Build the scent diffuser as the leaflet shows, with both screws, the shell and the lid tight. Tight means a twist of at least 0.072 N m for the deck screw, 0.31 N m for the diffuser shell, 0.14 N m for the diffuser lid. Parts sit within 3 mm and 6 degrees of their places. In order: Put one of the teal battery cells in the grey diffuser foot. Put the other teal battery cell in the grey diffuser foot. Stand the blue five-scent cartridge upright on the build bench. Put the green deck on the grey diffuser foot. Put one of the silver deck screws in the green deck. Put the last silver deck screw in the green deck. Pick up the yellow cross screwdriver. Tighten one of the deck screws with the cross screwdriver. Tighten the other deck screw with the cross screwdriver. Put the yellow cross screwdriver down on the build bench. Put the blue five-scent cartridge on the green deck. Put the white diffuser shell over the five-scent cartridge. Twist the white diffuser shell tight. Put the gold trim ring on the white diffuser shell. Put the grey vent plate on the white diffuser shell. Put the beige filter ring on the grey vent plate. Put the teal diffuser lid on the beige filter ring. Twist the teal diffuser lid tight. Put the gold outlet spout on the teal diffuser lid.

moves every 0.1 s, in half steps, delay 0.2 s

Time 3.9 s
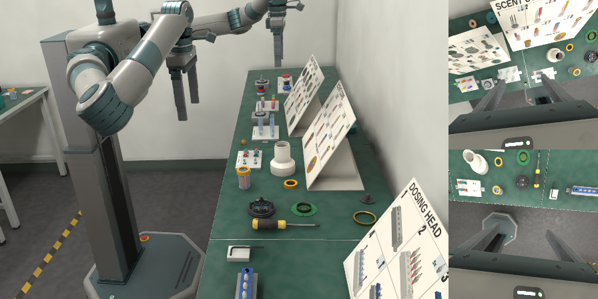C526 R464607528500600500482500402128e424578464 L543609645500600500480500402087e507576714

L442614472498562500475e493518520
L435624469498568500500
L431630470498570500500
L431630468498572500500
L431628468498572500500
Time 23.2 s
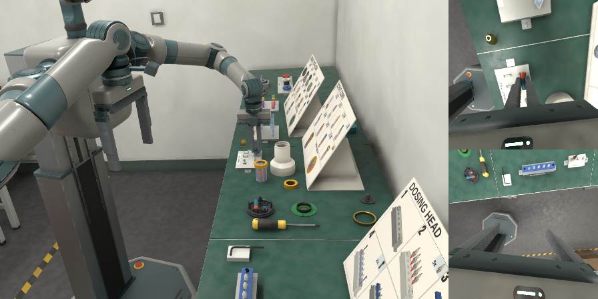C526 R436607461500600500463500407128e384578405 L515691624501600500599499486013e477608698

hold
hold
hold
L497496493500508500500
L497492482500518500500
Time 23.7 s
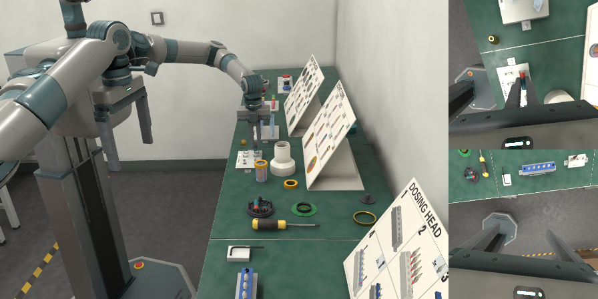C526 R436607461500600500463500407128e384578405 L515688624500600500599500487013e477606699

L498486458500540500500
L498480434500562500500
L499476406500586500500
L498476387500602500500
L499474373500612500500e574522398
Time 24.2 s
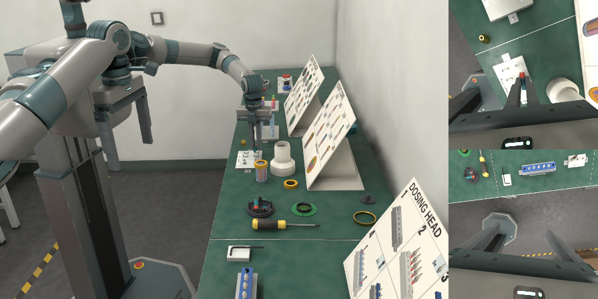C526 R436607461500600500463500407128e384578405 L515686617500600500593500464013e480607695

L500472369500614500500
L502470368500616500500
L500470371500618500500
L499470373500618500500
L497472374499618498500
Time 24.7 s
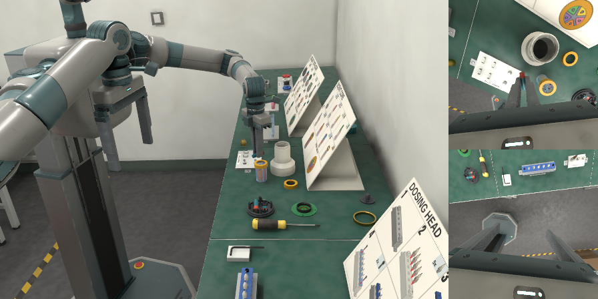C526 R436607460500600500463500407128e384578405 L515681591500600500541500409013e494612676

L497480374499618498500e551490379
L499488373499618498500e546488378
L498500376499618498500
L497510379500618500500
L496516377500618500500
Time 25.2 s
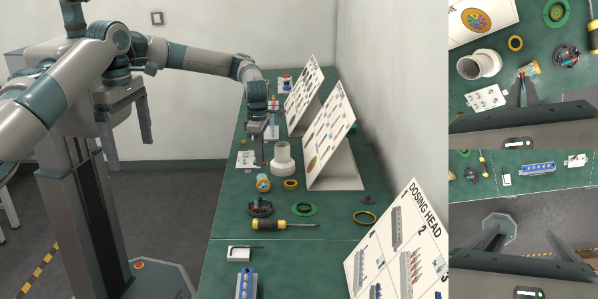C526 R436608460500600500463500407128e384578405 L516678566500600500461500408013e505611653

L496518377497618499500
L498518376497616499500
L502516381497612499500
L503514398499596498500
L503512419499576498500e498490415
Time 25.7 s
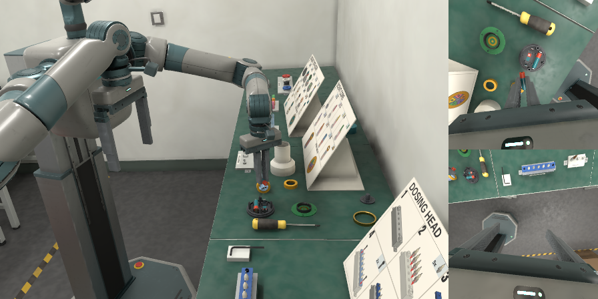C526 R436608460500600500463500407128e384578405 L515681541499600500406499465013e509611628

L502508450499550498500e499490444
L500504472497530499500
hold
hold
hold
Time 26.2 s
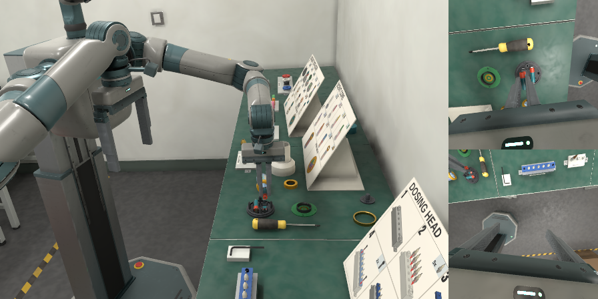C526 R436608460500600500463500407128e384578405 L516684527500600500400500507013e510609612

hold
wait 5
L498502505
L496506506
L495516509
L493524509
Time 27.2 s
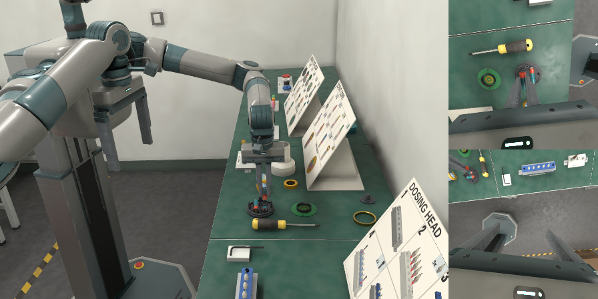C526 R436608460500600500463500407128e384578405 L516684527500600500400500509013e510609612

L492532507
L493534505
L495532504
L497528503
L499522503
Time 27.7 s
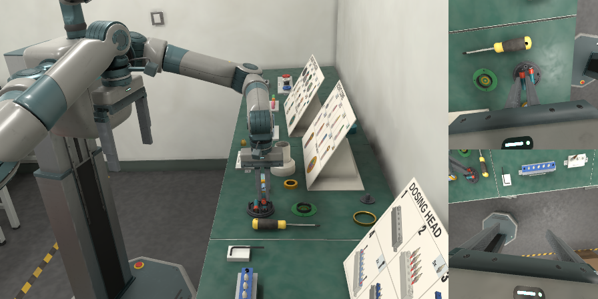C526 R436608460500600500463500407128e384578405 L515689528500600500400500509013e509612613

L501516502
L499508503
hold
hold
L497500503500500500514
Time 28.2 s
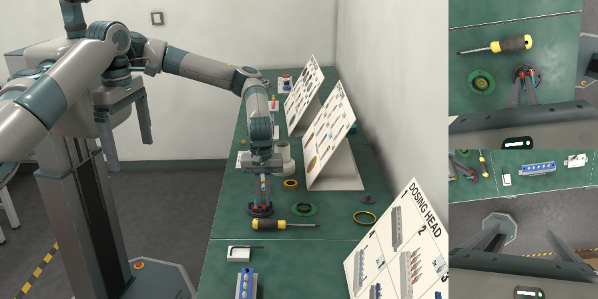C526 R436608460500600500463500407128e384578405 L515693528500600500400500509013e508615613

L497500503500500500504
hold
hold
hold
hold
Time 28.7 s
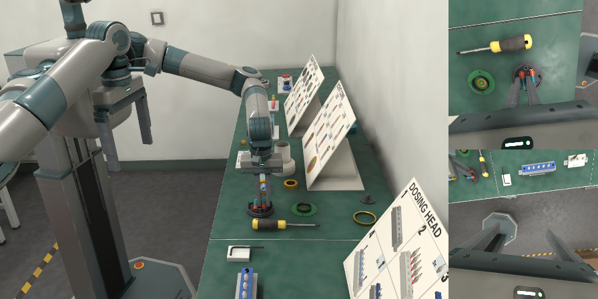C526 R436608460500600500463500407128e384578405 L515694528500600500400500509016e508615613

L499484503
L500470504
L500468504
hold
L501488502
L500494500
L500496500500500500484
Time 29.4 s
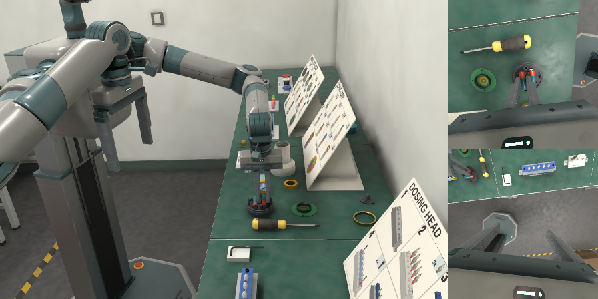C526 R436608460500600500463500407128e384578405 L514690529500600500400500509016e509613613

hold
hold
hold
hold
L498502501
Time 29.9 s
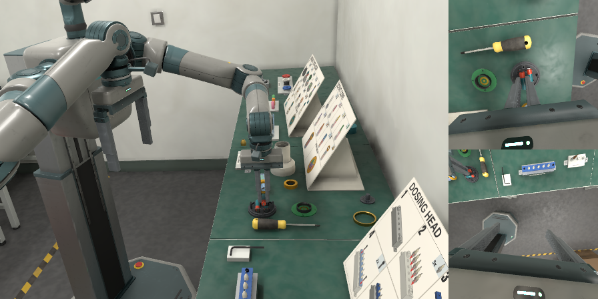C526 R436608460500600500463500407128e384578405 L515690528500600500400500509013e509613613

L498508501
L498518501
L501524502
L499520503
L499512503
hold
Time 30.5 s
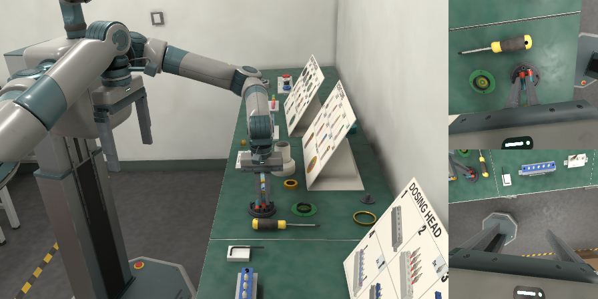C526 R436608460500600500463500407128e384578405 L515692528500600500400500509013e508614613

hold
L497510503
hold
hold
hold
